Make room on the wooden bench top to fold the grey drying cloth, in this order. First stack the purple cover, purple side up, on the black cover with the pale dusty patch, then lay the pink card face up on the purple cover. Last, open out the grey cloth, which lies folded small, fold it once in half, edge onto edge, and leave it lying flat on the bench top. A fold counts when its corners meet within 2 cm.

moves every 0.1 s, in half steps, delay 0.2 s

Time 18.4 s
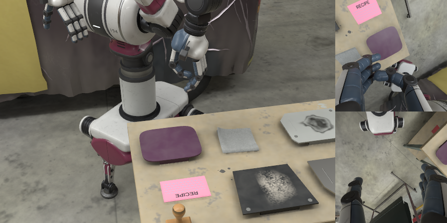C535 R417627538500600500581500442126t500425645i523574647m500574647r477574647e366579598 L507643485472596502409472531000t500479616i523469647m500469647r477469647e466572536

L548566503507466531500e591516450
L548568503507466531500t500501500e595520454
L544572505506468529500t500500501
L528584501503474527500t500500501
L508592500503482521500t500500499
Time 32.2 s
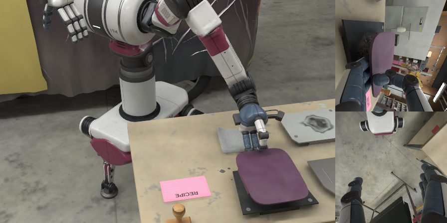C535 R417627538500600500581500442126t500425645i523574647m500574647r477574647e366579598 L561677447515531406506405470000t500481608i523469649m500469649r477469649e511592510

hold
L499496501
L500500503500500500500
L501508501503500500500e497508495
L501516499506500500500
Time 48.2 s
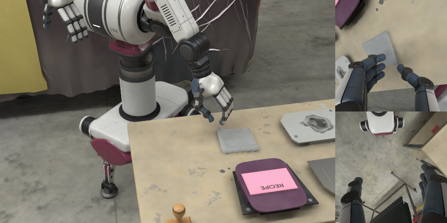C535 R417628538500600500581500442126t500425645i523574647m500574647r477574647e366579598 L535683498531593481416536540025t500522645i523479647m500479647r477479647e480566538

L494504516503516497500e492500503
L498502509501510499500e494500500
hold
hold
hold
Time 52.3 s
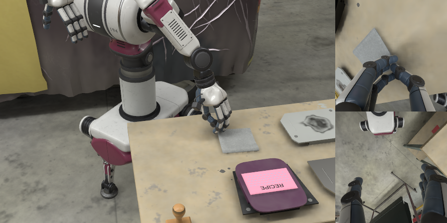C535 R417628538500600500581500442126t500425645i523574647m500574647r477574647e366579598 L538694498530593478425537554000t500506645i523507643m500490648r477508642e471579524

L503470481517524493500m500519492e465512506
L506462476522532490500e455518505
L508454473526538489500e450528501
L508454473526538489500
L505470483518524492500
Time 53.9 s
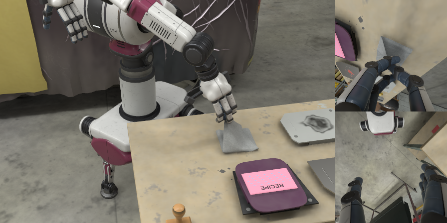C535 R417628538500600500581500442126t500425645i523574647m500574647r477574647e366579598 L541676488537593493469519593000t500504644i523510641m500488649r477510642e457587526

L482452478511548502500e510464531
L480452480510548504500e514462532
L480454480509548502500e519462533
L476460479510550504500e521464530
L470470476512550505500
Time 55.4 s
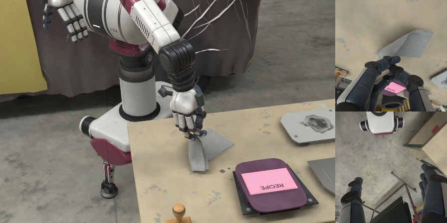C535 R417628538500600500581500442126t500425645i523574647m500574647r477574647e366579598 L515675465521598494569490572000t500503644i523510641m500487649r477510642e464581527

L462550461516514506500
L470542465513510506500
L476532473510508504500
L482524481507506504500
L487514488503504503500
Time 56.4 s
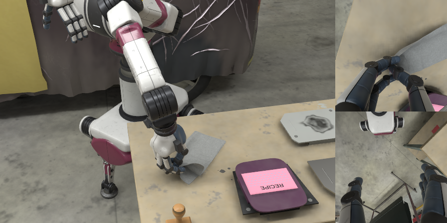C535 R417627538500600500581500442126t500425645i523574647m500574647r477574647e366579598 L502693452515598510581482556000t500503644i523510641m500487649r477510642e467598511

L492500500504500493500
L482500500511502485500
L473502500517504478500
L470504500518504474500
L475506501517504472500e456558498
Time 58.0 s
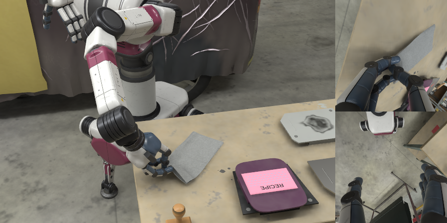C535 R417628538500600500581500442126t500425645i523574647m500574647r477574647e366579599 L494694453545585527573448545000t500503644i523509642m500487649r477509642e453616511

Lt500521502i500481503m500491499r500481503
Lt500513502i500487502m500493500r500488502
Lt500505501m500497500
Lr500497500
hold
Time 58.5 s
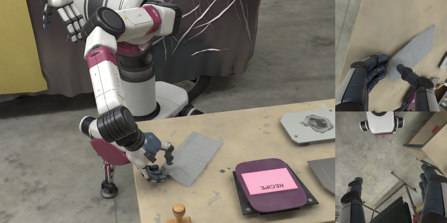C535 R417628538500600500581500442126t500425645i523574647m500574647r477574647e366579598 L494694453545585527573448545025t500522645i523482647m500479647r477481647e453616511

hold
L500474497495494509500
L501450499490486518500
L525444514483470522500
L551456533478456521500
L572470543477446520500e541426518
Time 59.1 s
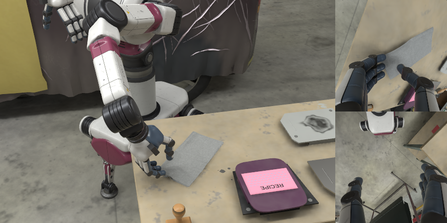C535 R417627538500600500581500442126t500425645i523574647m500574647r477574647e366579599 L494687453536590525573456552025t500522645i523480647m500479647r477479647e455610511

L581480548478444518500e542440513
L582486552480442517500
L579488555480442514500
L575498560482442508500
L571508561485440502500e526474510
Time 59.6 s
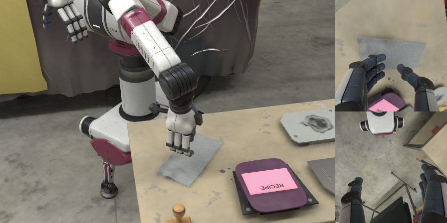C535 R417628538500600500581500442126t500425645i523574647m500574647r477574647e366579598 L513681465509598517542481589025t500522645i523480647m500479647r477479647e466592515

L567512560486442501500e524482506
L563512559489444501500e526484504
L554512554490452499500
L544510544493462499500
L531508531494470500500
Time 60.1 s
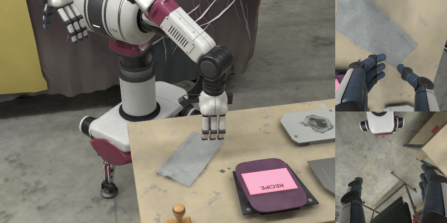C535 R417628538500600500581500442126t500425645i523574647m500574647r477574647e366579598 L531683481500600505492495600025t500522645i523480647m500479647r477479647e475584518

L521506522496478499500
L512502511
L504500504
L500500500500500500500
hold
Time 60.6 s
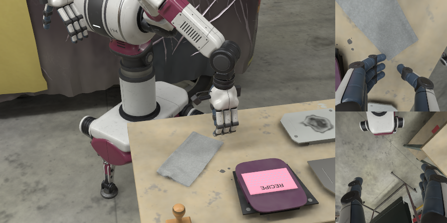C535 R417628538500600500581500442126t500425645i523574647m500574647r477574647e366579598 L537685487500600500472500596025t500522645i523480647m500479647r477479647e480581519

L500500500
L497506497t500499500i500501500m500501500r500501500
L490518493500504500500
L485530489
L482536490500504500500m500501500e492520485
L487536491e493522483
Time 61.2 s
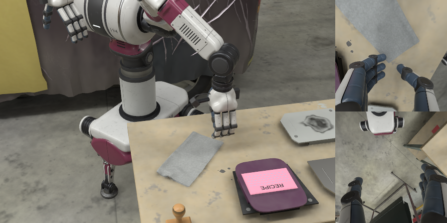C535 R417628538500600500581500442126t500425645i523574647m500574647r477574647e366579598 L535687486500600500473500596024t500522645i523481647m500480647r477480647e480582518

L491532495500502500500e502512489
L499524499e509510490
L501516501e504508493
L500510500e503502497
hold
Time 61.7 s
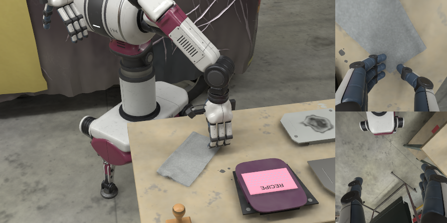C535 R417627538500600500581500442126t500425645i523574647m500574647r477574647e366579599 L533695485500600500475500597023t500521645i523481647m500481647r477480647e480586515

L500502500
hold
hold
Lt500495500i500505500m500504500r500504500
Lt500494500m500505500r500505500
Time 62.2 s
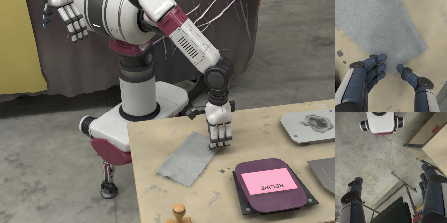C535 R417628538500600500581500442126t500425645i523574647m500574647r477574647e366579598 L533696484500600500475500597022t500521645i523481647m500481646r477480647e480587514

Li500506500r500505500
Lt500494500i500506500m500505500r500505500
Lt500494500i500506500m500504500r500505500
Li500506500m500504500r500505500
Lt500495500i500506500m500504501r500506500
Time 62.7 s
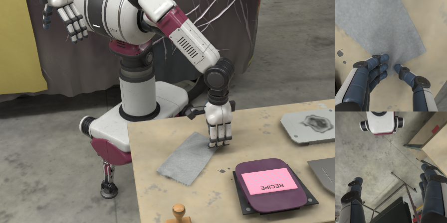C535 R417628538500600500581500442126t500425645i523574647m500574647r477574647e366579598 L533696484500600500475500597011t500515645i523488647m500487646r477486647e480587514

Lt500495500i500506500m500504501r500506500
Lt500495500i500506500m500505500r500506500
Lt500495500i500506500m500506500r500506500
Lt500494500i500505500m500506500r500506500
Lt500498499i500502499m500502499r500501499
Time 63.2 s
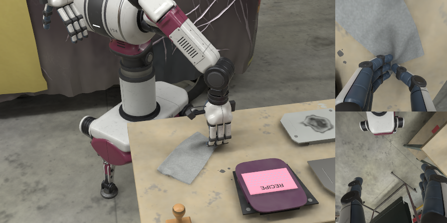C535 R417628538500600500581500442126t500425645i523574647m500574647r477574647e366579598 L533696484500600500475500597000t500509646i523495647m500491647r477494647e480587514

Lt500493497i500504498m500505498r500503499
L500504500t500489495i500505498m500508497r500504498
hold
hold
hold
hold
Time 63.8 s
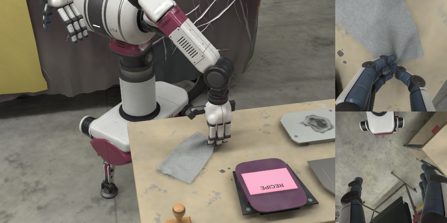C535 R417628538500600500581500442126t500425645i523574647m500574647r477574647e366579598 L533696484500600500475500597000t500508646i523502646m500491648r477500646e480586514

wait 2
L499496499
L497486500
L496478499
L496472499
L496474499500502497500t500493497
L497482500
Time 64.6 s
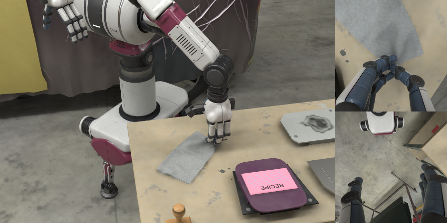C535 R417628538500600500581500442126t500425645i523574647m500574647r477574647e366579598 L533693484500600500475500597000t500506645i523503645m500489649r477501645e479585516

L499490499500500500500
hold
hold
hold
hold
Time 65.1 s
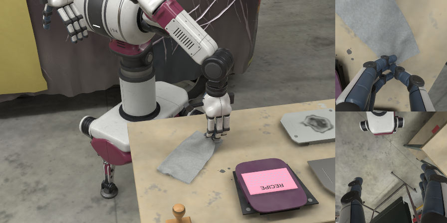C535 R417627538500600500581500442126t500425645i523574647m500574647r477574647e366579598 L532689484500600500475500597000t500506645i523503645m500489649r477501645e477583518

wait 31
Lm500510496
hold
hold
hold
hold
hold
hold
hold
hold
hold
hold
hold
hold
hold
hold
hold
hold
hold
hold
hold
hold
hold
hold
hold
hold
hold
hold
hold
hold
hold
L494496500500508500500
L490490499501518499500
L484484499500530497500
L480480498500540497500e484484521
L476476500501546496500
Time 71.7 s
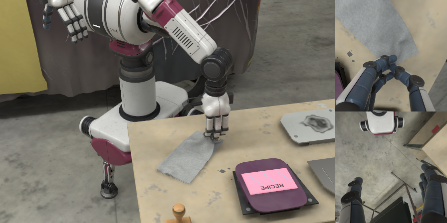C535 R417628538500600500581500442126t500425645i523574647m500574647r477574647e366579598 L531688484501600500481500598000t500506645i523503645m500489649r477501645e477583519

L470474500501550496500
L458476508500552497500
L449480518500552497500e471470547
L436484526498552496500e447482550
L431490532498550496500e443486554
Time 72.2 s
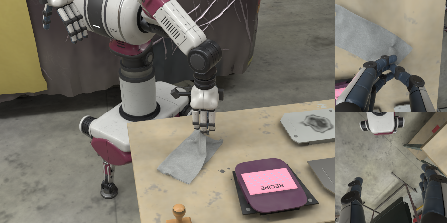C535 R417628538500600500581500442126t500425645i523574647m500574647r477574647e366579598 L524682485504600499523500597000t500506645i523503645m500489649r477501645e473577526

L431500541500550497500e459480557
L437510546499552499500e482474556
L446520548499552499500
L453528549499550499500
L461536546500548500500e522478520
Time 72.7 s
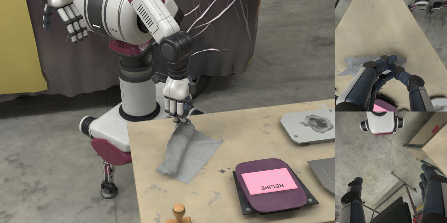C535 R417628538500600500581500442126t500425645i523574647m500574647r477574647e366579598 L506681494506600495565500576000t500506645i523503645m500489649r477501645e462571541

L471538544501546501500e523486504
L485536538501540501500e524494492
L493532529500534500500e527496484
L498526520500526500500e529498483
L501520514501518501500e525498484
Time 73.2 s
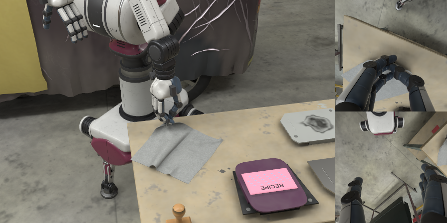C535 R417627538500600500581500442126t500425645i523574647m500574647r477574647e366579598 L498690506504600492591500542000t500505645i523503645m500489649r477501645e467566545

Le514500491
L500504503500502500500
L499500501
hold
hold
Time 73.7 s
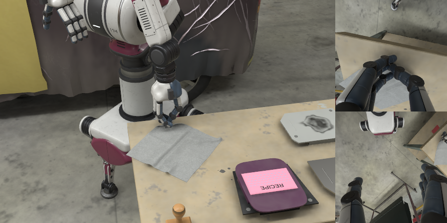C535 R417628538500600500581500442126t500425645i523574647m500574647r477574647e366579598 L497694509503600492596500529000t500505645i523503645m500489649r477501645e472566542

hold
hold
hold
hold
hold
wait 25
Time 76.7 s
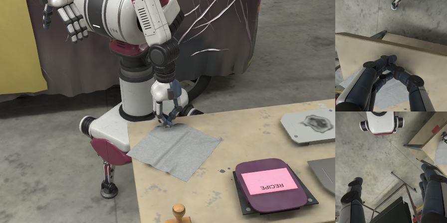C535 R417628538500600500581500442126t500425645i523574647m500574647r477574647e366579598 L497694509503600492596500529000t500504645i523503645m500490649r477501645e472566542

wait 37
L493490496500492500500
L487478491500482500500
L488468481500472500500
L494462471500462500500
L509462460501456501500e441530506
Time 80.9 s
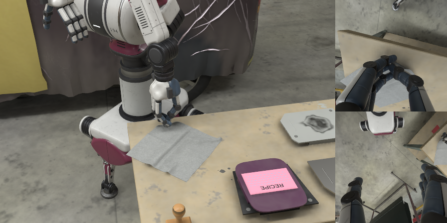C535 R417628538500600500581500442126t500425645i523574647m500574647r477574647e366579598 L496692508503600492594500534000t500503644i523503645m500491648r477501645e466567545

L523464451503452503500e462532482
L538472448503450503500e488528462
L550478448501450501500t500502500i500493501m500505498r500495501e505524453
L558486453501450501500t500503500m500504498e514524445
L561494456501452501500e524526441
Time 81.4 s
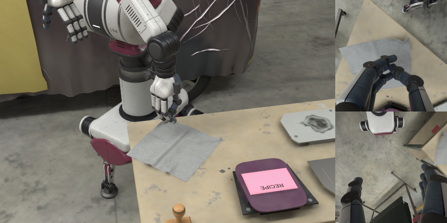C535 R417628538500600500581500442126t500425645i523574647m500574647r477574647e366579598 L500683497504600495573500568000t500503644i523503645m500491648r477501645e454574544

L564506461500452503500t500499499i500498500m500505498r500499500e531526439
L568512467500450503500t500497499m500505498r500501500
L567518477500452503500
L559524485499456501500
L548526492499462501500
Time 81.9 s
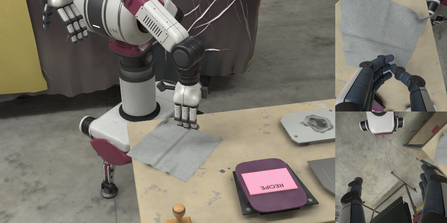C535 R417628538500600500581500442126t500425645i523574647m500574647r477574647e366579599 L516682486503600499535500594000t500506644i523497646m500492648r477497646e461581528

L538524497500468500500
L528518498500476500500e516518476
L520514499500484500500e508516483
L510508501500492500500t500498499
hold
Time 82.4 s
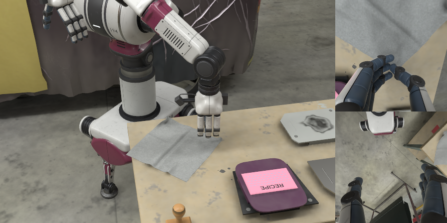C535 R417627538500600500581500442126t500425645i523574647m500574647r477574647e366579598 L528688484502600500503500600000t500506644i523497646m500492648r477498646e470586518

Lm500504498
hold
hold
R501498501
R501494501e512482514 L500502500
R501486501e522466523 Lt500499499e507496501
